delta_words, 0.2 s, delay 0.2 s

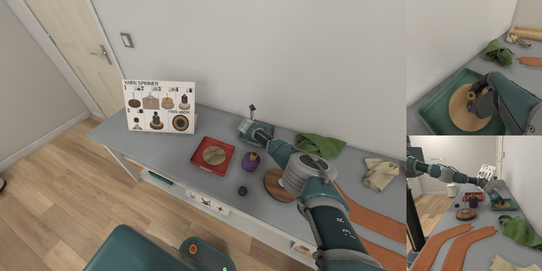R 329 595 562, 8 81 58, 99 0 -14, 18, tips 15 29 124, 24 61 125, 6 62 125, -10 40 66, -22 39 59. Base. Camera 629, 0 75 66, 100 0 0

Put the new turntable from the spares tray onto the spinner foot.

R up 2 close 2t500499500i500500500m500493500r500500500l500500500 B500500500
